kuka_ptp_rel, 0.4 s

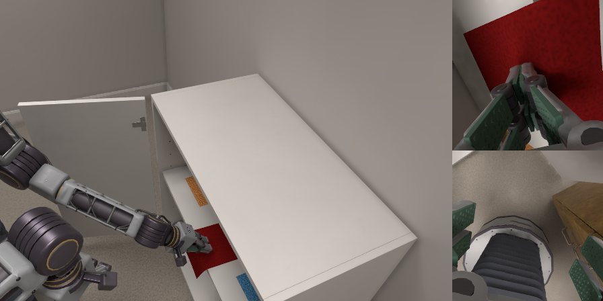R joints 70 20 -77 98 -108 98 -106, 506 23 795, 0 0 -100, 0 -100 0, 112. L joints 3 9 -2 76 -30 -51 -28, 596 434 468, 50 50 -71, -51 -49 -71, 0. Torso joints 211. Camera 813 -171 1480, -20 71 -68, 94 34 7

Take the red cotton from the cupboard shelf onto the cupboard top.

R: GRIP(112.0)
L: PTP_REL {A1 -1.05, A2 -0.29, A3 -0.27, A4 1.58, A5 -1.88, A6 -0.30, A7 1.06}
